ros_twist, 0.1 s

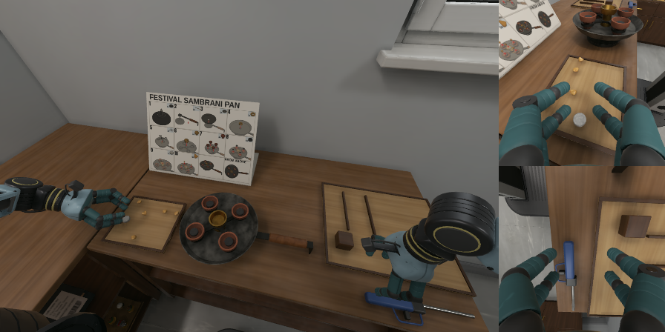R 334 -246 105, 0 0 -100, 100 4 0, 66, tips 19 -41 132, 19 41 131, -19 41 131, -19 -41 131. L 368 465 66, 28 -80 -53, -94 -33 0, 31, tips 19 24 131, 19 -24 131, -19 -23 131, -19 24 131. Base. Head 12 45. Camera 132 18 582, 69 15 -71, 21 -98 0

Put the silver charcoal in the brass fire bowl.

right_twist: {linear: {x: 0.000, y: 0.000, z: 0.000}, angular: {x: 0.00, y: 0.00, z: 0.00}}
right_gripper: {position: 0.066}
right_thumb: {thumb_x: 0.000, thumb_y: 0.000, thumb_z: 0.000}
right_index: {index_x: 0.000, index_y: 0.000, index_z: 0.000}
right_middle: {middle_x: 0.000, middle_y: 0.000, middle_z: 0.000}
right_ring: {ring_x: 0.000, ring_y: 0.000, ring_z: 0.000}
left_twist: {linear: {x: 0.002, y: 0.008, z: -0.032}, angular: {x: 0.19, y: 0.04, z: -0.05}}
left_gripper: {position: 0.031}
left_thumb: {thumb_x: 0.000, thumb_y: 0.000, thumb_z: 0.000}
left_index: {index_x: 0.000, index_y: 0.000, index_z: 0.000}
left_middle: {middle_x: 0.000, middle_y: 0.000, middle_z: 0.000}
left_ring: {ring_x: 0.000, ring_y: 0.000, ring_z: 0.000}
cmd_vel: {linear: {x: 0.000, y: 0.000}, angular: {z: 0.00}}
head: {pan: 0.00, tilt: 0.00}
